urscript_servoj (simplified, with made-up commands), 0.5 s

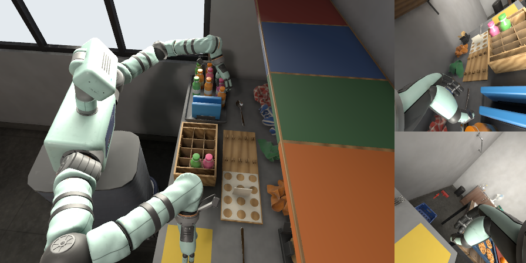R joints 151 94 -137 120 -150 136 -91, 441 -443 942, -2 -13 -99, -14 -98 13, 11, tips 13 27 105, 18 51 105, 3 52 105. L joints 85 71 -45 82 128 -87 2, 629 262 956, 0 0 -100, -60 80 0, 42, tips 13 -12 104, 18 -66 105, 3 -67 105. Torso joints 127. Base. Camera 449 -569 1645, 5 63 -77, 100 -6 1
right: servoj([2.6417, 1.6341, -2.3841, 2.0954, -2.6209, 2.3816, -1.5957])
right: rq_move(219)
right: set_thumb([0.013, 0.027, 0.105])
right: set_index([0.018, 0.051, 0.105])
right: set_middle([0.003, 0.052, 0.105])
left: servoj([1.4798, 1.2476, -0.7776, 1.4294, 2.2412, -1.5224, 0.0337])
left: rq_move(123)
left: set_thumb([0.013, -0.012, 0.104])
left: set_index([0.018, -0.066, 0.105])
left: set_middle([0.003, -0.067, 0.105])
set_torso([0.127])
set_base([0.000, 0.000, 0.0000])

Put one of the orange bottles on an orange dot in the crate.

right: rq_move(221)
right: set_thumb([0.012, 0.027, 0.105])
right: set_index([0.017, 0.051, 0.105])
left: servoj([1.3874, 1.2527, -0.7376, 1.2897, 2.2671, -1.5283, -0.1574])
left: rq_move(121)
left: set_thumb([0.013, -0.011, 0.104])
set_base([0.000, 0.000, -0.0001])
